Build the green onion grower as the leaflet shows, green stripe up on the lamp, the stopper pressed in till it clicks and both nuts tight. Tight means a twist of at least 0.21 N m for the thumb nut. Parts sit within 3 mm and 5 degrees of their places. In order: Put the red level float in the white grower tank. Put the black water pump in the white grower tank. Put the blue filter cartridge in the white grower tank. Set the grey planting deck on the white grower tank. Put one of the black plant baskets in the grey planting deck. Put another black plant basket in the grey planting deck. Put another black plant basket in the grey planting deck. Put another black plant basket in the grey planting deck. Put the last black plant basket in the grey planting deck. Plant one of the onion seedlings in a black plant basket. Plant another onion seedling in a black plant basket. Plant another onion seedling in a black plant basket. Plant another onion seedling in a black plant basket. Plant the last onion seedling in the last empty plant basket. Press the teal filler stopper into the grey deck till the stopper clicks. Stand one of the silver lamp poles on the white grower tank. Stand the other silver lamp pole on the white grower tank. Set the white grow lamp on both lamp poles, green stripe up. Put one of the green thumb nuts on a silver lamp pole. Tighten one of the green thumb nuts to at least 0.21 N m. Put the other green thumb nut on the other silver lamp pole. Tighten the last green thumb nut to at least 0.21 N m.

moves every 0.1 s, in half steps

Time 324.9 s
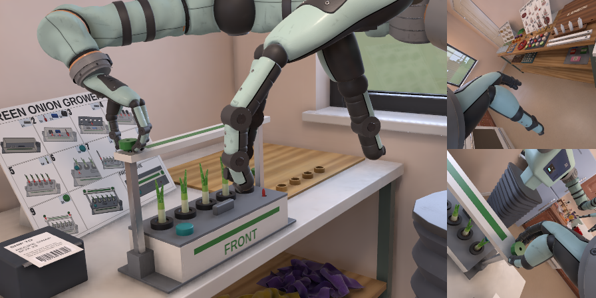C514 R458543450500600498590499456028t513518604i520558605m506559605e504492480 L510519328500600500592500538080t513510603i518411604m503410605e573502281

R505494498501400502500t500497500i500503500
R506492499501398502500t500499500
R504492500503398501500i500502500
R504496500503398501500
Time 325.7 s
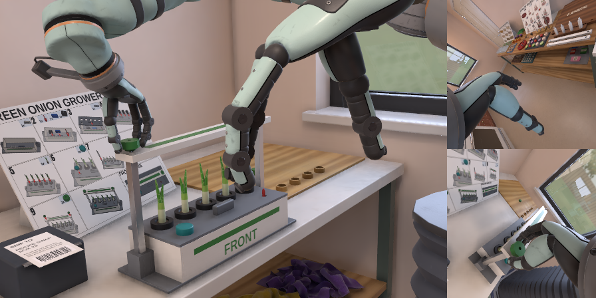C514 R458543450501600499545500589034t513516604i520562605m506562605e503476471 L510519328500600500593500538080t513510603i518411604m503410605e573502281

R503496501500400500500
R503496501500400500500
R503498501500400500500
R502498499500402500500
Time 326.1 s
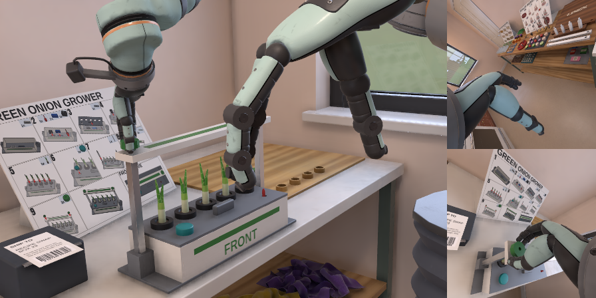C514 R458543449501600501469500595034t513516604i520562605m506562605e508472481 L510519328500600500593500538080t513510603i518411604m503410605e573502281

R502496499498402501500
R504496498498418501500
R504498500498456501500
hold
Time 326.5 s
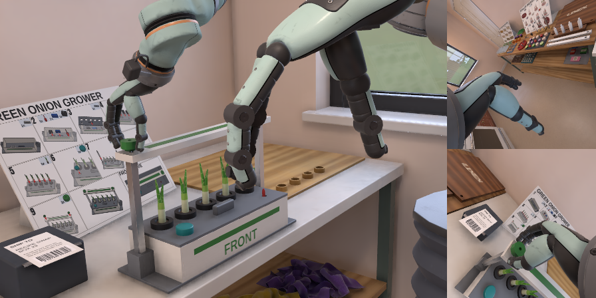C514 R458543449500600501422500563034t513516604i520562605m506562605e515471492 L510518329500600500593500538080t513510603i518411604m503410605e573502281

hold
R503494501500504500500t499502500i500499500m500498500
R503492503500512500500t499505500i500496500m500495500
R503494503500546500500
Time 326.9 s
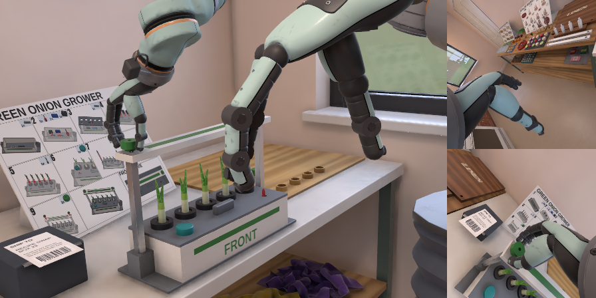C514 R458543449500600500424500565031t513518604i520561605m506561605e515471492 L510519328500600500593500538080t513510603i518411604m503410605e573502281

R503496501500580500500t500505500i500496500m500495500
R502498499500596500500t500504500i500496500m500496500
R501498497502600499500t501507499i499498500m500497499
R502498499502602499500t503522493i499491498m499490496
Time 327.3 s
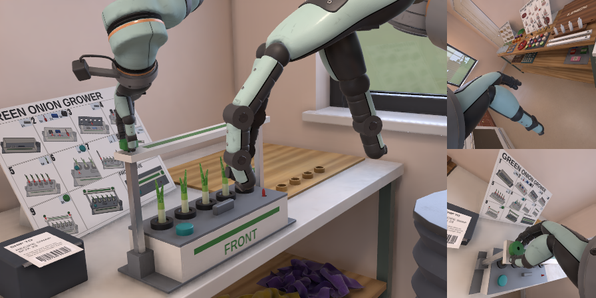C514 R458543450501600500482501598023t511521605i520558605m506556605e507472480 L510519328500600500593500538080t513510603i518411604m503410605e573502281

R502496499502604499500t506535484i498483494m499484492
R504496498502602499500
R504496500501600502500t506531486i497481494m499484493
R503496501501600502500t505528488i497483494m499486494
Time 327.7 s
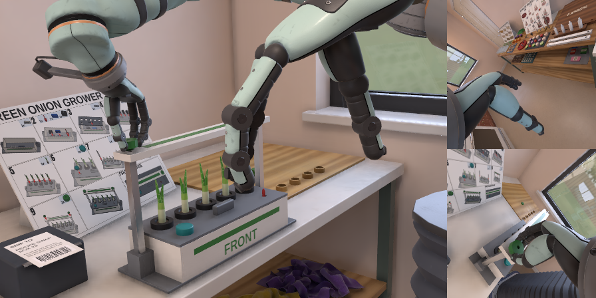C514 R458543450501600500557500582019t511525604i521557605m506555604e502477470 L510519328500600500593500538080t513510603i518411604m503410605e573502281

R503496501500600500500t505524490i497486496m499488495
R504498500500600500500t504519493i498489497m500491497
R503498501500598500500t504515496i498492498m500493498
R503498503500598500500t504511497i499493498m500495499
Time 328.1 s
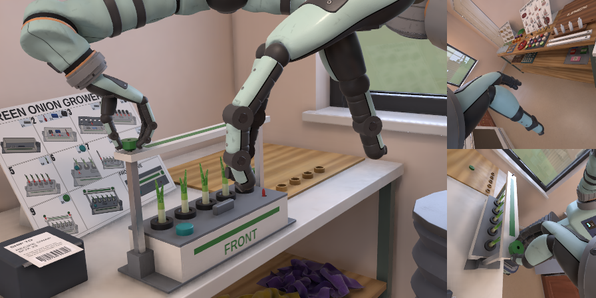C514 R458543450501600500598499519020t511524604i520557605m505555605e501484470 L510519328500600500593500538080t513510603i518411604m503410605e573502281

R505498502498592501500t503509498i499494499m500496499e509542544
R503498503498558501500t503508498i499495499m500497499
Rt502509498i499494499
R504496500500502500500t503512497i499492498m500495498
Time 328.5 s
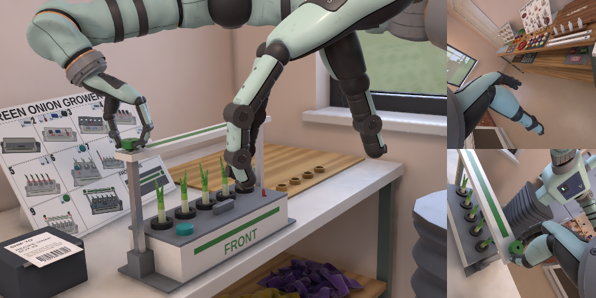C514 R459543451500600499597499474021t512523604i520558605m505555605e502489476 L510518329500600500593500538080t513510603i518411604m503410605e573502281

Rt503510498i499493499m500496499
R504498498501506502500
R504498500501542502500
R505498502500580500500t502510498i499494498m500497499
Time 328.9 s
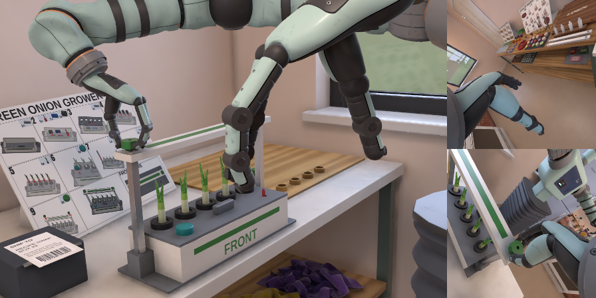C514 R459543450500600500592500461021t512522605i520557606m505555605e504491479 L510519328500600500593500538080t513510603i518411604m503410605e573502281

R505498502498598501500
R503498503498594501500t502507498i499496499m500498499
R503496501498558501500t501502500i500499500m500499500
R502496499498512501500t500499500i500501500m500501500
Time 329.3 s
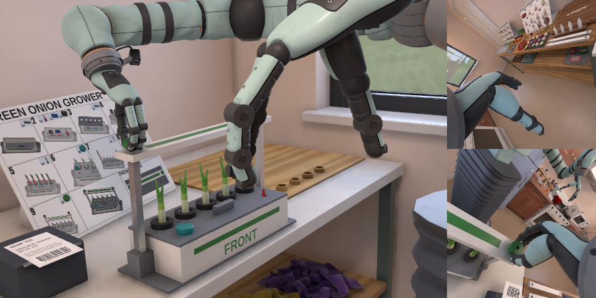C514 R459543450500600500553500415022t512522604i520558606m506555605e511496493 L510518329500600500593500538080t513510603i518411604m503410605e573502281

R501498497498460501500t501499500i500501500m500501500
R503498497500420500500t501498500i500502500m500502500
R503496497500404500500t500498500i500502500m500503500
R503494497501400502500t500494500i500505500m500507500
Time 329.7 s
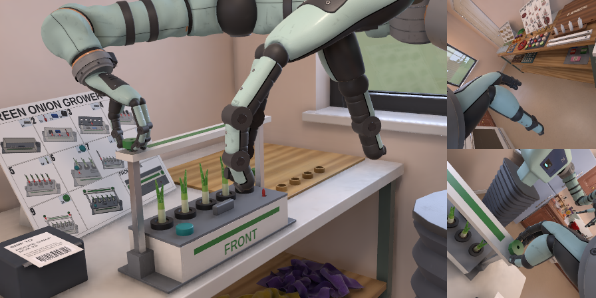C514 R459543450500600498587499450027t513519605i521560606m505557605e505493482 L510519328500600500592500538080t513510603i518411604m503410605e573502281

R504494498501398502500
R506494499503398501500t500497500i500502500m500504500
R506494499503398501500m500501500
R504496498503398501500
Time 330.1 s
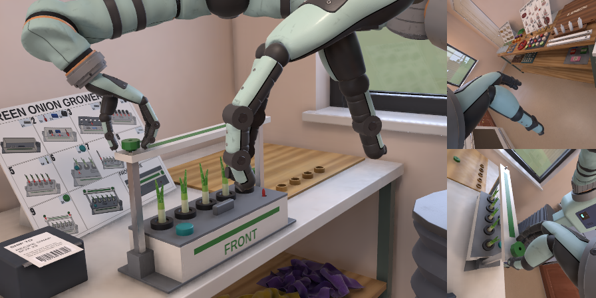C514 R458543451500600499597500525035t512515605i521563606m505563605e501484470 L510519328500600500593500538080t513510603i518411604m503410605e573502281

R504496498502398499500
R504496498502398499500
R504496500501398502500
R504496500500400500500e515476528
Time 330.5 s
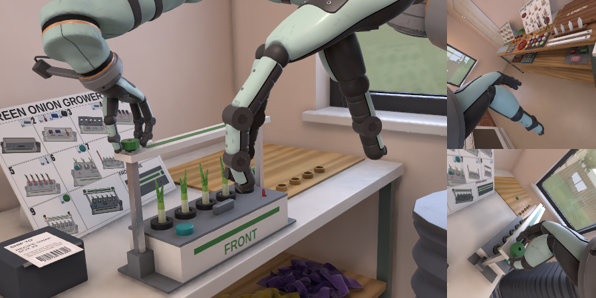C514 R458543450501600500551500586035t512515605i521563606m505563605e503476471 L510519328500600500593500538080t513510603i518411604m503410605e573502281

R503496501500402500500
R503496501500400500500
R502496499500400500500
R502496499498402501500
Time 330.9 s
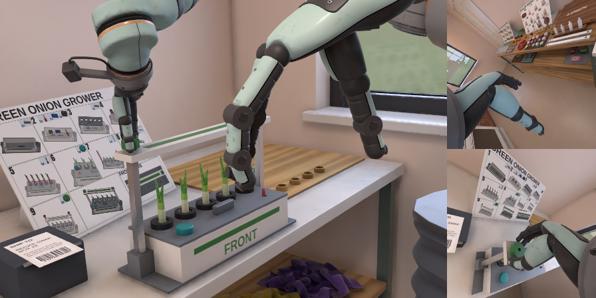C514 R458543450501600501475500597035t512515605i521563606m505563605e508472481 L510519328500600500593500538080t513510603i518411604m503410605e573502281

R504496500498402501500
R505496502500408500500
R503496501500444500500
R503498501498482501500
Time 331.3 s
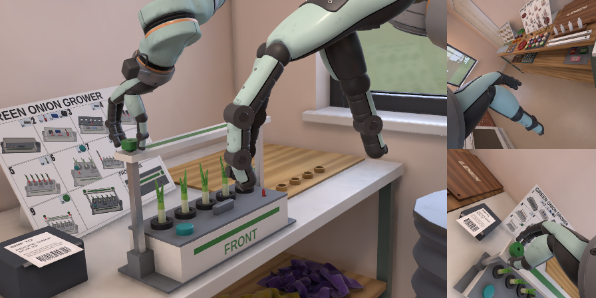C514 R458542449500600501423500564035t512515605i521563606m505563605e515471492 L510518329500600500593500538080t513510603i518411604m503410605e573502281

hold
hold
R502496499500504500500t500504500i499496500m500497500
R502496499501512502500t500506500i499494500m500495500
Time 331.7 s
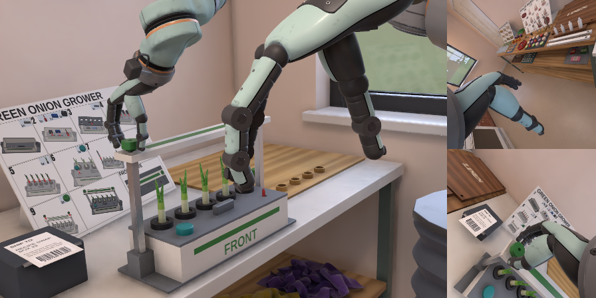C514 R458543449500600501423500564034t512516605i520563606m505562605e515471493 L510519328500600500593500538080t513510603i518411604m503410605e573502281

R502496499501546502500t500506500i500494500m500495500
R502496499500580500500t500505500i500495500m500495500
R501496497500596500500t501508498i500495499m500496499
R501496497500600500500t503523492i498488496m499490496
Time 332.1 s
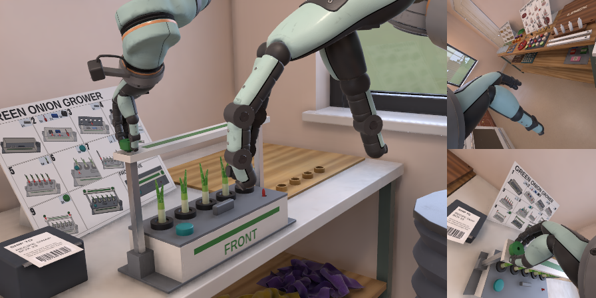C514 R458543450500600500464500593024t511521605i520557606m505557605e509471483 L510519329500600500593500538080t513510603i518411604m503410605e573502281

R502496499500602500500t506535483i497482493m499485492
R503496501500602500500t505531486i498484494m499487494
R504496500500602500500t505529487i498482494m500486494
R504496500500600500500t505527489i498482494m500487495
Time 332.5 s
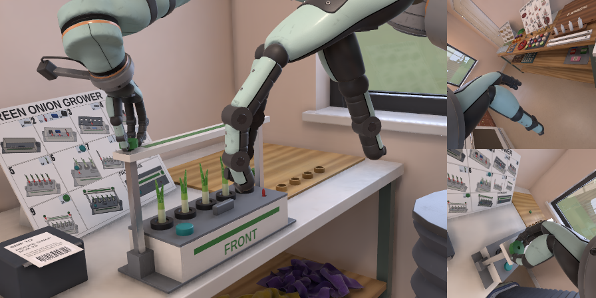C514 R458543450501600499541500591019t511524604i521557605m505556604e503475472 L510519328500600500593500538080t513510603i518411604m503410605e573502281

R504496498500600500500t505525491i497484495m500488496
R502496499500600500500t505521493i497487496m500491497
R502498499500598500500t505516495i498490497m500493498e491542495 Le500504500
R503498501500598500500t504512497i499492498m500495498
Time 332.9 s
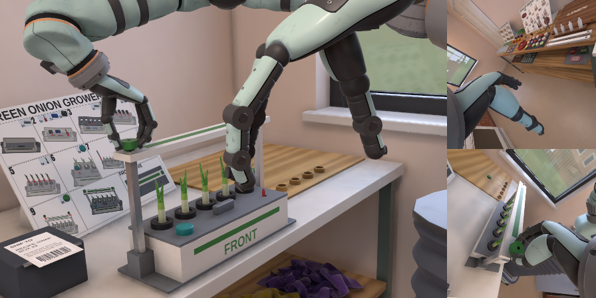C514 R458543450500600499593500537020t512523604i520557605m506555605e501483469 L510519328500600500593500538080t513510603i518411604m503410605e573502281

R503498503500600500500t503509498i499493499m500497499
R503498503500594500500t503509498i499494499
R503498503500558500500t503511497i498492498
hold
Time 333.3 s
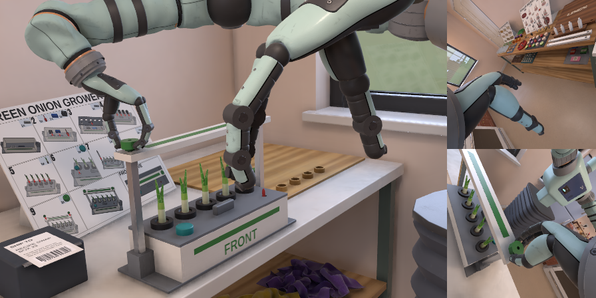C514 R458543450501600500597499474022t512522604i521557606m506556605e502490476 L510519329500600500593500538080t513510603i518411604m503410605e573502281

Rt503512497m500496499
Rt503515496i498491497m499495498
Rt503517495i498489497m499494498
Rt503518495
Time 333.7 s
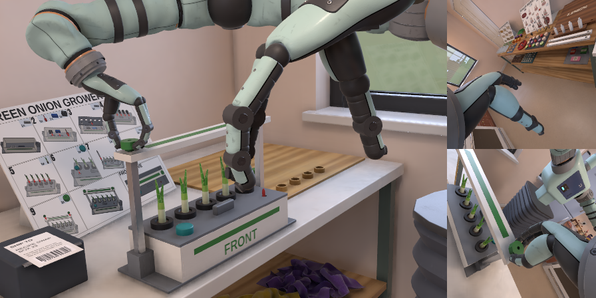C514 R458543450500600500597499474021t513522604i520557605m505555605e502490476 L510519328500600500593500538080t513510603i518411604m503410605e573502281

Rt503520494i499488497m500493498
R506498499t503520493
R506498499
Rt503518495
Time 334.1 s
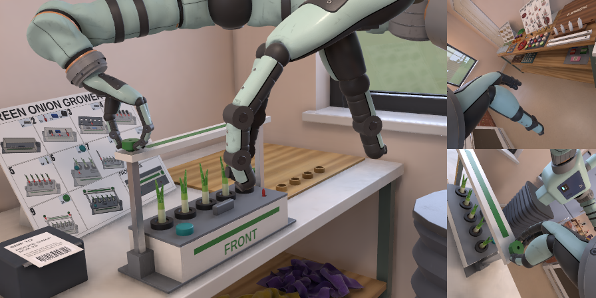C514 R459543450500600499597500474020t513523604i521557606m505555605e502490476 L510519328500600500593500538080t513510603i518411604m503410605e573502281

Rt503516496i498489497m500494498
Rt503514496m500495498
R503498501500524500500t502513497i498491498m500496499
R503500501500564500500t502511497i499492498m500497499
R503500503499592503500t502510497i499493498m500498499
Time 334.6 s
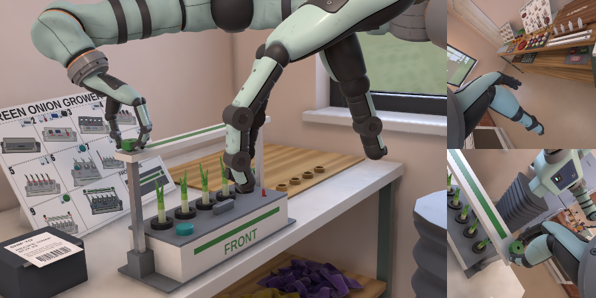C514 R459543450500600500588500453021t512522605i520557606m505555605e504492481 L510519328500600500593500538080t513510603i518411604m503410605e573502281

R504498505499600503500t502509497
R503498503497578499500t501505499i499497499m500499500
R504498498497536499500t500501500i500500501m500499500
R503498497498486501500t501500500i500501500m500501500
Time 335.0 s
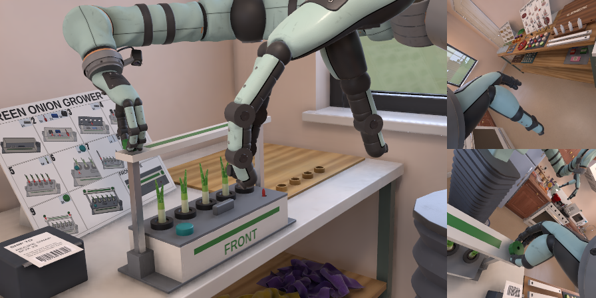C514 R459543450500600500552500415023t512521604i520557606m505556605e511497493 L510518329500600500593500538080t513510603i518411604m503410605e573502281

R501498497500440500500t501499500i500502500m500502500
R501498497500410500500t501498500i500502499m500503500
R503496497500402500500t500497500i500503500m500503500
R505494496501400502500t500495500i500505500m500505500
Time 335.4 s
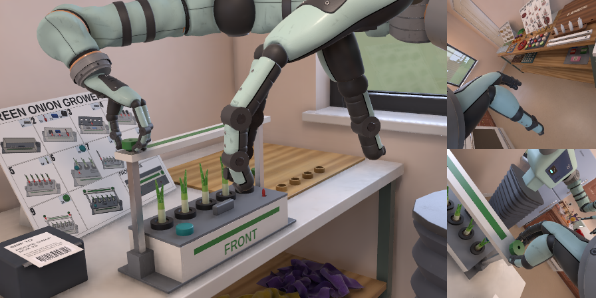C514 R459544450500600499591499458028t513519604i520560605m505559605e504492480 L510519328500600500592500538080t513510603i518411604m503410605e573502281

R505494498501398502500i500504500
R504494500503398501500i500501500
R504494498503398501500t500499500
R504494498503398501500
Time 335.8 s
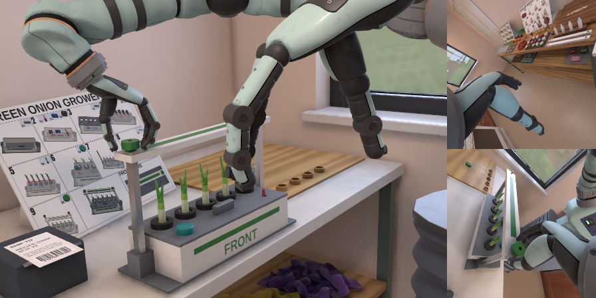C514 R458543450500600499594500534035t513516604i520563606m505562605e501483470 L510519328500600500593500538080t513510603i518411604m503410605e573502281

R504494500503398501500
R504496500502398499500
R504496500502400499500e512478521
R504496498500400500500
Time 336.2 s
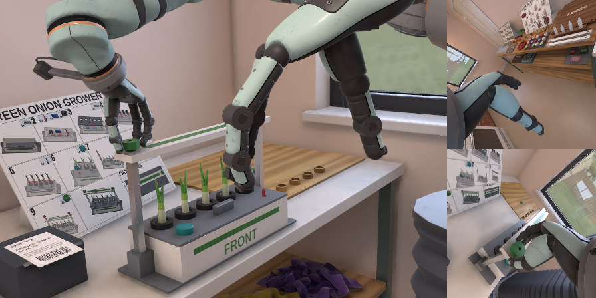C514 R458543450501600500543499590035t513515604i520563606m505562605e503476472 L510519328500600500593500538080t513510603i518411604m503410605e573502281

R502496499500400500500t500501500
R503498501500402500500
R504498500500402500500
R504496500500402500500
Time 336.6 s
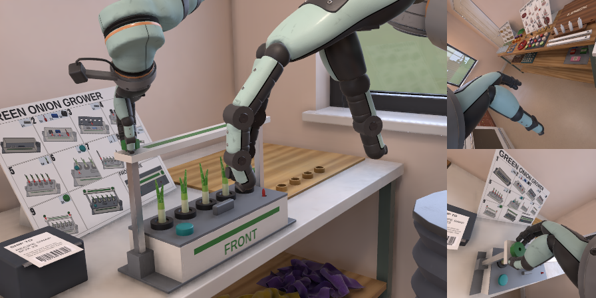C514 R458543449501600501467499594034t513516604i520563606m505562605e508472482 L510519328500600500593500538080t513510603i518411604m503410605e573502281

R503496501498400501500
R503496501498424501500
R503496501498466501500
hold
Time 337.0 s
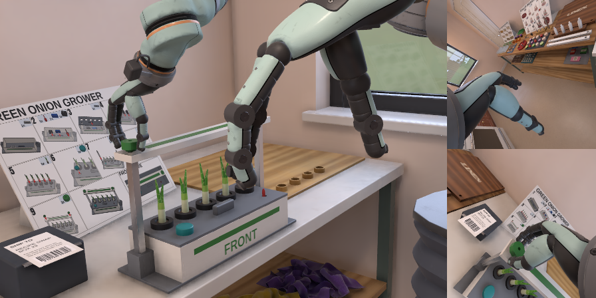C514 R458543449500600501423499563034t513516604i520563606m505562605e515471493 L510518329500600500593500538080t513510603i518411604m503410605e573502281

hold
hold
hold
hold
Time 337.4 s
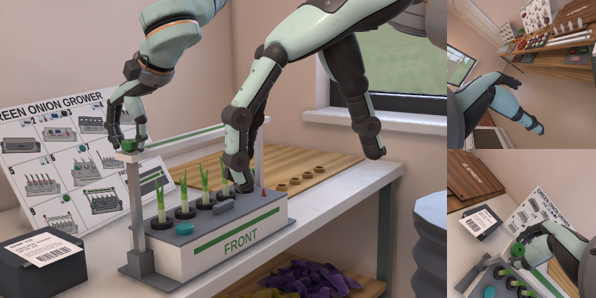C514 R458543449500600500423500564034t513516604i520563606m505562605e515472493 L510519328500600500593500538080t513510603i518411604m503410605e573502281

R505496502
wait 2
R502496499
hold
Rt500503500i500496500m500498500
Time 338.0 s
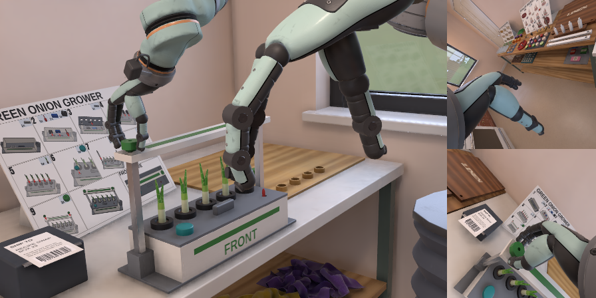C514 R458543449500600500423500564034t513516604i520563606m505562605e515471493 L510519328500600500593500538080t513510603i518411604m503410605e573502281

Rt500505500i500494500m500495500
R502496499502508499500i500494500
R502496499502542499500t500504500i500495500m500495500
R502496499500578500500t500501500i499498500m501500500
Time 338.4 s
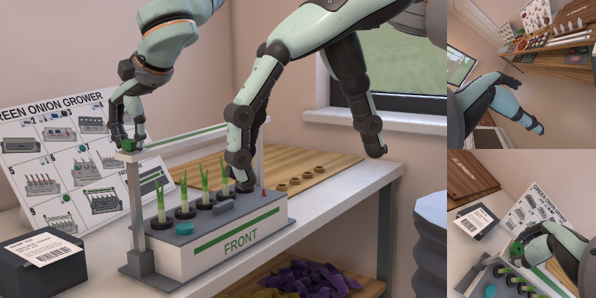C514 R458543450501600501433500574025t512520605i521557606m505558605e513471490 L510518329500600500592500538080t513510603i518411604m503410605e573502281

R501496497500596500500t502516496i498491498m500494498
R501496497500600500500t504530488i498485494m499488494
R502498499503602501500t506536483i497481492m499484493
R503496501503602501500t506532486i497482493m499487494
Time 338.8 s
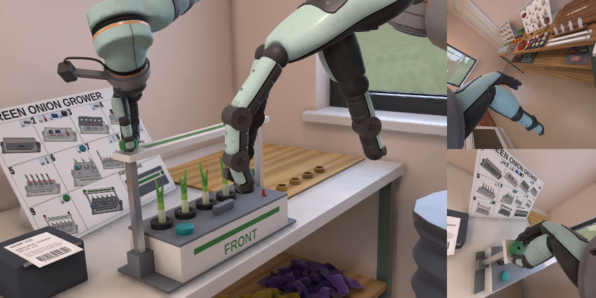C514 R458543450501600500501500600020t511524604i520556605m505555604e506473477 L510519328500600500593500538080t513510603i518411604m503410605e573502281

R504496500501602502500i497480494m500486495
R504496498500600500500t506528488i498481494m500487495
R502496499500600500500t505525490i499484495m500489496
R502496499500600500500t505520493i498487496m500492497
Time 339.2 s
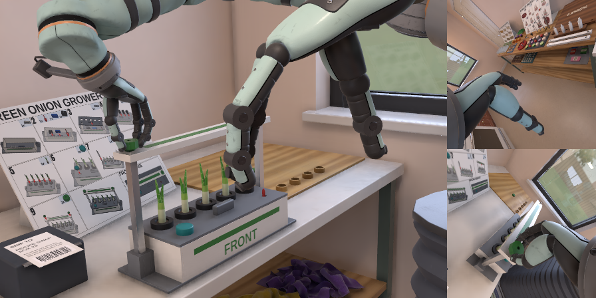C514 R458543450501600500572499569020t511523604i520556606m505555604e502479469 L510519328500600500593500538080t513510603i518411604m503410605e573502281

R503496501500598500500t504514496i498490497m500495499
R503498501501598502500t504510497i498492497m500497499
R504498500501598502500t503507498i499493498m500498499e505546531
R505498502500592500500t502506499i499494499m500499500
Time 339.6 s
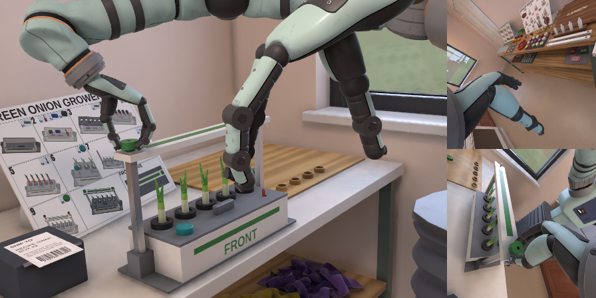C514 R459543450500600500600500500021t512522604i520557605m505555605e501487472 L510519328500600500593500538080t513510603i518411604m503410605e573502281

R504496505498558501500t502510498i499492498m500498499
R503496503498520501500t503517495i498489497m500495498
Rt504522493i498487496m500492497
Rt504521493
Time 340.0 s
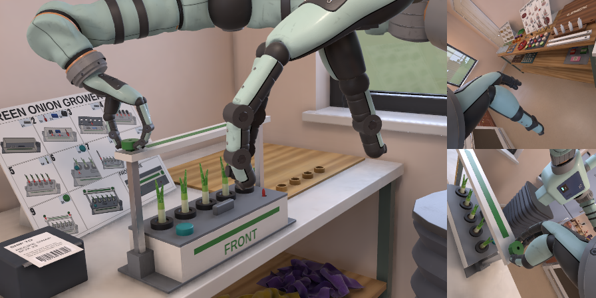C514 R459543451501600499597499474021t512522604i520556606m505555604e502490476 L510519329500600500593500538080t513510603i518411604m503410605e573502281

Rt503515496i499489497m500496499
Rt503514496
hold
R504498500501522502500t502513497i498490497m500497499
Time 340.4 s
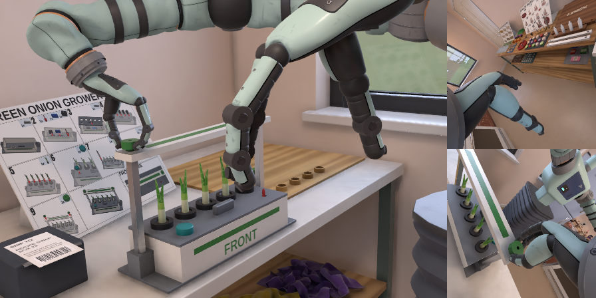C514 R459543450500600499596499472021t513522604i521556606m505555605e502490476 L510519328500600500593500538080t513510603i518411604m503410605e573502281

R504498500501564502500t502512497
R504498500500592500500
R505498502500600500500t503514497
R503496503498578501500t502507499i499495499m500498500
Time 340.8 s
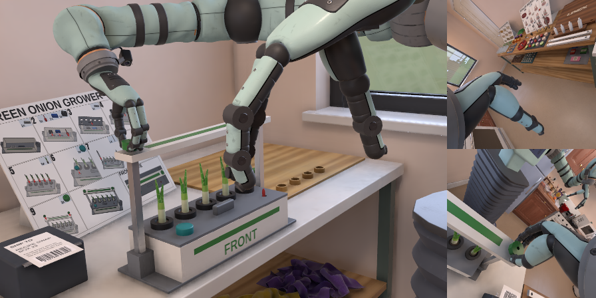C514 R459543450500600501560501420021t512522604i520556605m505555604e509497490 L510519329500600500593500538080t513510603i518411604m503410605e573502281

Rt501500500i501500500m500500501
R504496498497486499500t500499500i500501500m500501500
R503498497500440500500t500499500i500502500m500502500
R500498496500410500500t500498500i499502500m500503500
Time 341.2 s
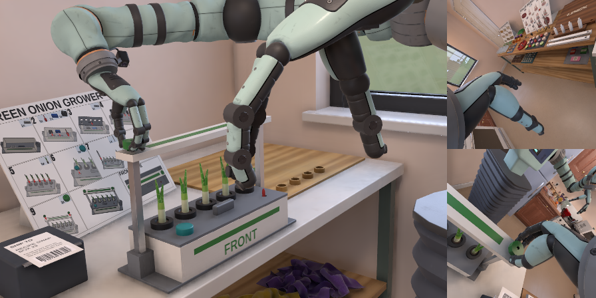C514 R459543450500600499576500435025t512520605i521558606m505556605e508497489 L510519329500600500593500538080t513510603i518411604m503410605e573502281

R501496497500400500500t500497500i500503500m500503500
R503494497501400502500t500495500i500505500m500505500
R505494498503400501500t501496500
R506494499503398501500t501498500i499502500m500503500
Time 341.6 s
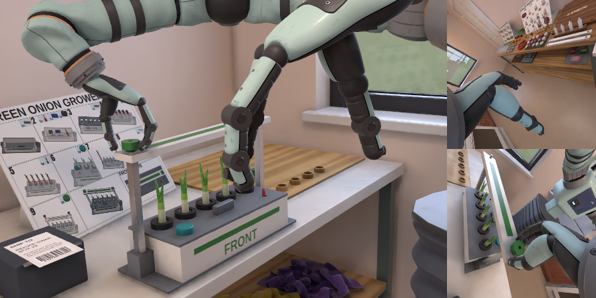C514 R458543450500600499600500506034t512515605i521563606m505561605e501488473 L510519328500600500592500538080t513510603i518411604m503410605e573502281

R504494500502398499500t501500500m500502500
R504496500502398499500
R504496500500398500500
R504496500500398500500
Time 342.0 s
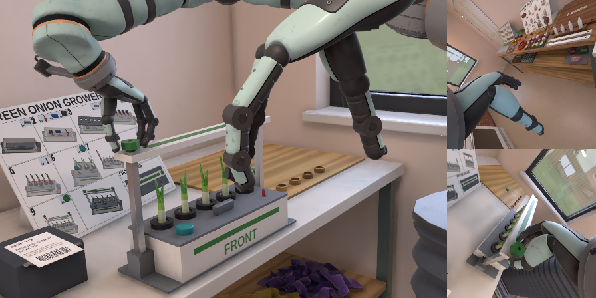C514 R458543450501600499566500575034t513516605i520563606m505563605e501480469 L510519328500600500593500538080t513510603i518411604m503410605e573502281

R504496500501400502500
R504498500501400502500e513480529
R504498500500400500500
R503496501500400500500
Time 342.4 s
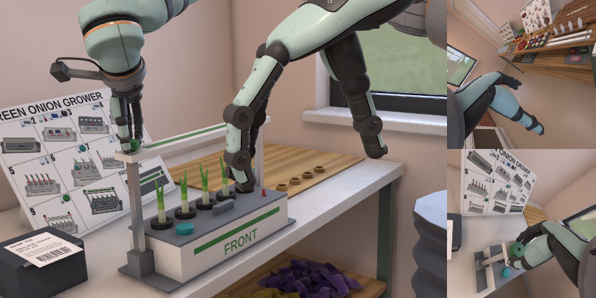C514 R458543450501600500494500600034t513516605i520563606m505563605e505474477 L510519328500600500593500538080t513510603i518411604m503410605e573502281

R503496501500402500500
R504496498500402500500
R504496498500402500500
R503496501498424501500
